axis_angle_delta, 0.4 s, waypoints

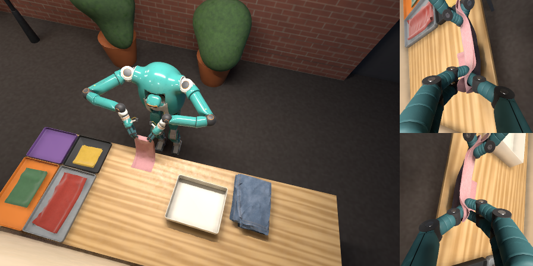R 437 -58 1011, 42 48 -77, 81 19 56, 0, tips 0 -7 146, 12 5 147, -12 6 148. L 439 59 1014, 43 -48 -76, -80 18 -57, 0, tips 0 7 145, 12 -3 147, -12 -4 148. Base. Camera 1098 512 2483, -48 -6 -87, -23 97 5

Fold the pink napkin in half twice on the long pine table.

right position: -1.2 0.0 5.8; rotation: -0.17 0.98 0.00 2.7; gripper: 0.0; thumb: 0.0 2.9 -1.8; index: 0.0 -2.3 -1.3; middle: 0.0 -2.5 -1.4
left position: -1.3 -0.3 5.7; rotation: 0.14 0.99 -0.02 2.7; thumb: 0.0 -2.7 -1.6; index: 0.0 2.1 -1.2; middle: 0.0 2.4 -1.3
base: 0.0 0.0 0.0
